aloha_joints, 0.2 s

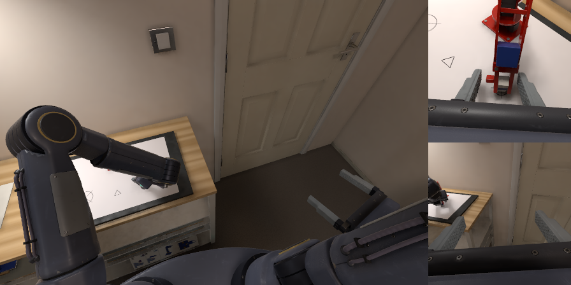R joints 77 -3 -22 140 57 93 13, 231 -337 273, 90 39 -19, 41 -91 8, 110. L joints -2 59 17 111 74 -74 150, 500 193 50, 47 56 -68, 77 -64 0, 56. Torso joints 530. Base. Camera 47 -14 739, 62 -11 -77, -17 -98 0
[-0.039, 1.027, 0.299, 1.942, 1.286, -1.295, 2.618, 0.51, 1.346, -0.045, -0.378, 2.436, 1.001, 1.626, 0.233, 1.00, 0.530, 0.000, 0.000, 0.000]

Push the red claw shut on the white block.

[-0.047, 1.010, 0.330, 1.962, 1.310, -1.325, 2.616, 0.51, 1.346, -0.045, -0.378, 2.436, 1.001, 1.627, 0.233, 1.00, 0.530, 0.000, 0.000, 0.000]
